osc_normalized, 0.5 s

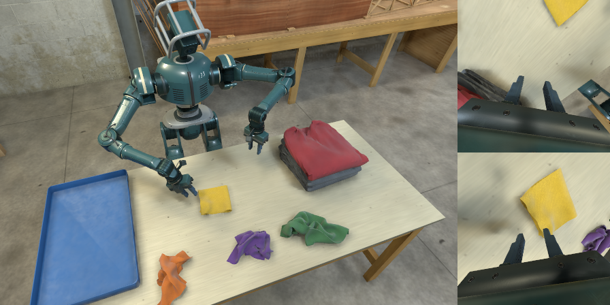R 512 -128 888, 10 41 -91, 43 80 41, 39. L 446 221 1007, -1 1 -100, -87 -49 0, 40. Base. Camera 1319 -226 1938, -67 24 -70, 34 94 0

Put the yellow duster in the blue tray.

[0.026, 0.101, 0.162, -0.266, 0.166, -0.333, 0.27, 0.000, 0.000, 0.000, 0.000, 0.000, 0.000, 0.26, 0.000, 0.000, 0.000]
